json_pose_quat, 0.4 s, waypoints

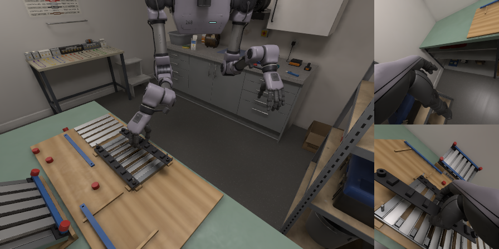R 502 -323 96, 0 1 -100, 70 -71 -1, 29, tips 15 26 124, 22 69 125, 5 69 125, -12 43 56, -28 39 51. L 409 260 213, 0 0 -100, -100 0 0, 96, tips 15 12 123, 26 -105 124, 5 -106 125, -16 -106 122, -40 -102 103. Base. Camera 1107 -221 634, -79 12 -60, 14 99 2
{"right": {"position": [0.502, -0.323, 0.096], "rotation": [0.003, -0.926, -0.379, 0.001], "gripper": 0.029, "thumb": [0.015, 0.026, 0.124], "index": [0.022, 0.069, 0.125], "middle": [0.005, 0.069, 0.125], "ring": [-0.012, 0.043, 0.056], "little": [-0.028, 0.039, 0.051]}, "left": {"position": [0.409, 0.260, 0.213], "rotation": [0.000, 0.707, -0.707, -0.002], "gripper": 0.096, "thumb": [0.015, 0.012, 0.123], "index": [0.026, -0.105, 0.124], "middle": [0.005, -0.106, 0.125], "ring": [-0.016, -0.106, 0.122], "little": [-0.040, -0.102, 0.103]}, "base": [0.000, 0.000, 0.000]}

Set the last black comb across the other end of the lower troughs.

{"right": {"position": [0.503, -0.323, 0.096], "rotation": [0.002, -0.926, -0.378, 0.002], "gripper": 0.014, "thumb": [0.017, 0.045, 0.119], "index": [0.022, 0.059, 0.123], "middle": [0.005, 0.059, 0.122], "little": [-0.027, 0.039, 0.052]}, "left": {"position": [0.410, 0.260, 0.214], "rotation": [0.000, 0.707, -0.707, 0.000]}, "base": [-0.048, 0.042, -0.077]}
